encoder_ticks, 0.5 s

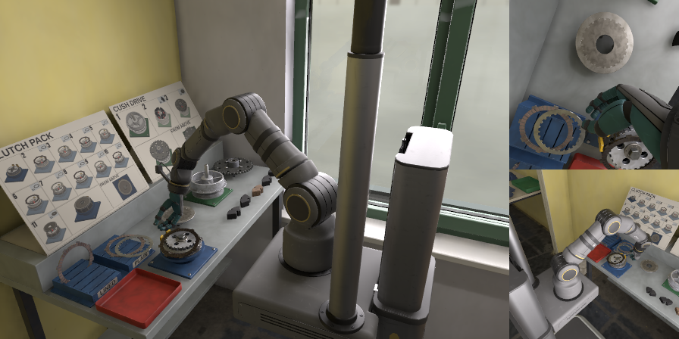R joints 17 45 1 89 28 47 77, 549 -40 71, 33 78 -53, -20 -49 -85, 12, tips 13 27 104, 20 51 105, 6 52 105. Torso joints 568. Base. Camera -181 780 744, 40 -81 -42, -90 -43 -2
2243,2557,2057,3060,2366,2588,2921,12,13,27,104,20,51,105,6,52,105,568,0,0,2048

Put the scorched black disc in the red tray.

2210,2541,2056,3002,2254,2691,2811,12,13,27,104,20,51,105,6,52,105,568,0,0,2048
